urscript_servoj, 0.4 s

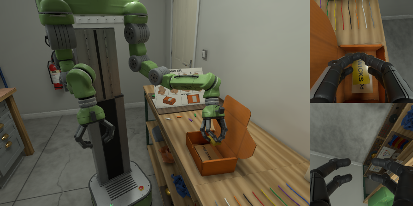R joints 1 -44 93 64 42 -121 -49, 478 -201 1059, 26 0 -97, 0 100 0, 39, tips 19 -28 131, 18 28 131, -18 28 131, -18 -28 130. L joints 14 3 57 41 48 -93 77, 658 253 1002, 45 -23 -86, -46 -89 0, 0, tips 18 2 145, 18 -7 146, -18 -26 146, -18 23 145. Torso joints 834. Base. Camera 1030 -304 1464, -76 50 -42, 55 83 -2
servoj([0.0121, -0.7597, 1.6203, 1.1141, 0.7289, -2.1140, -0.8553]) # right
rq_move(176) # right
set_thumb([0.019, -0.028, 0.131]) # right
set_index([0.018, 0.028, 0.131]) # right
set_middle([-0.018, 0.028, 0.131]) # right
set_ring([-0.018, -0.028, 0.130]) # right
servoj([0.2401, 0.0480, 0.9912, 0.7226, 0.8323, -1.6244, 1.3369]) # left
rq_move(255) # left
set_thumb([0.018, 0.002, 0.145]) # left
set_index([0.018, -0.007, 0.146]) # left
set_middle([-0.018, -0.026, 0.146]) # left
set_ring([-0.018, 0.023, 0.145]) # left
set_torso([0.834])
set_base([0.000, 0.000, 0.0000])

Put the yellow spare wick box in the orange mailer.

servoj([0.0122, -0.7579, 1.6194, 1.1129, 0.7286, -2.1130, -0.8559]) # right
rq_move(175) # right
servoj([0.2367, 0.0887, 0.8901, 0.6892, 0.7988, -1.5151, 1.2553]) # left
set_thumb([0.018, -0.029, 0.121]) # left
set_index([0.018, 0.037, 0.109]) # left
set_middle([-0.018, 0.021, 0.118]) # left
set_ring([-0.018, -0.023, 0.118]) # left
